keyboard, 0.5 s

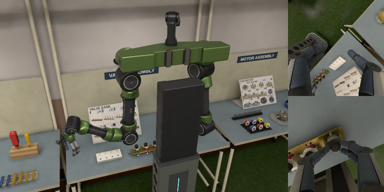R 153 1214 1497, 18 98 0, 98 -18 0, 24, tips 0 -23 145, 12 19 146, -12 19 146. L -445 974 1099, 0 100 0, -79 0 61, 60, tips 0 39 145, 12 -38 146, -12 -38 147. Base. Camera 2111, 0 48 88, 100 0 0

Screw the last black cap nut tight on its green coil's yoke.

R> d1 f2 s1 q60 z11 thumb 0 -4 1 index 0 5 1 middle 0 4 0
